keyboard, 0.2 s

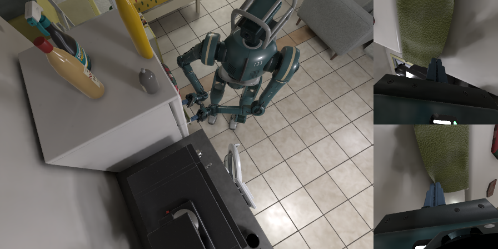R -129 1112 510, -79 -42 -45, 36 -91 21, 2. L -60 1113 388, -77 -38 -52, -32 92 -21, 2. Camera 1215, -7 95 31, 100 7 0

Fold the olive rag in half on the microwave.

R> x2 L> x2
